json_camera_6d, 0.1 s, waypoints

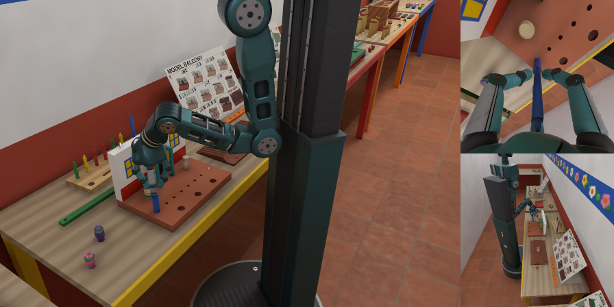R -221 94 1086, 0 85 53, 94 18 -28, 21, tips 0 -19 152, 16 9 153, -16 9 153. Base. Camera 774, 0 -85 -53
{"arm": {"position": [-0.221, 0.094, 1.086], "rotation": [0.334, -0.501, 0.798, 0.943, 0.178, -0.282], "gripper": 0.021, "thumb": [0.000, -0.019, 0.152], "index": [0.016, 0.009, 0.153], "middle": [-0.016, 0.009, 0.153]}, "base": [0.000, 0.000, 0.000]}

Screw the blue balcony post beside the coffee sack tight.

{"arm": {"position": [-0.221, 0.093, 1.086], "rotation": [0.139, -0.520, 0.843, 0.990, 0.078, -0.115], "gripper": 0.021, "thumb": [0.000, -0.019, 0.152], "index": [0.016, 0.009, 0.153], "middle": [-0.017, 0.010, 0.153]}, "base": [0.000, 0.000, 0.000]}
